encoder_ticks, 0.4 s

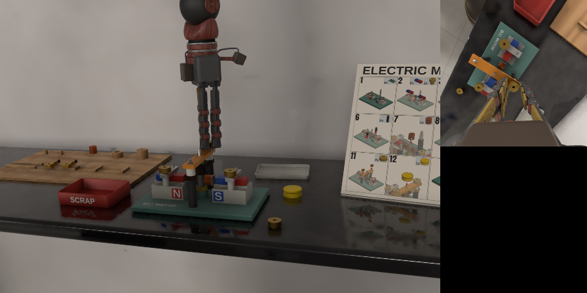R joints 47 35 29 70 0 45 -157, 493 -498 131, 0 0 -100, 94 34 0, 28. Torso joints 397. Camera -516 -565 376, 97 4 -26, 3 -100 -5
2586,2448,2376,2848,2050,2564,259,28,397

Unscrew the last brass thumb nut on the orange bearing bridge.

2585,2450,2375,2846,2050,2566,841,39,397
